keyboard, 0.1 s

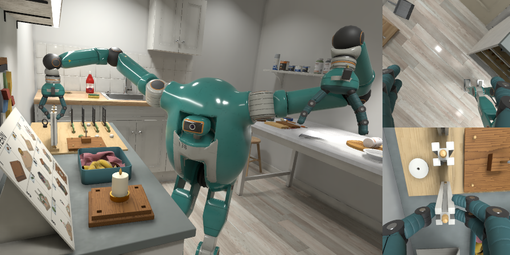R -591 278 1138, 0 100 0, 89 0 45, 17, tips 0 -19 145, 12 16 146, -12 16 146. L 387 113 672, -12 95 -27, -92 0 39, 126, tips 0 75 145, 12 -74 147, -12 -74 147. Base. Camera 451, 2 23 97, 100 -10 0

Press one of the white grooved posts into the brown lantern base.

R> d8 r9 s11 x15
